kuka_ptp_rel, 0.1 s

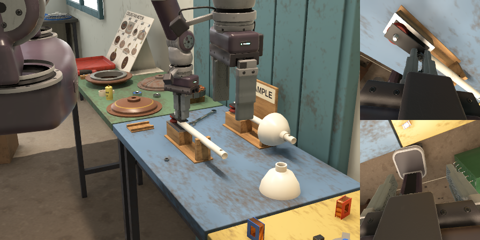R joints 0 19 16 116 0 30 0, 396 -192 1134, 0 0 -100, 0 -100 0, 94. L joints 24 56 32 67 0 26 15, 464 366 917, 0 0 -100, 63 -78 0, 12. Torso joints 889. Camera 125 -855 1368, 25 90 -35, 96 -27 -2

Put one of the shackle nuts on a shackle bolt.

L: PTP_REL {A1 -0.13, A2 -0.08, A3 0.00, A4 0.06, A5 -0.52, A6 0.01, A7 -9.65}
L: GRIP(0.0)
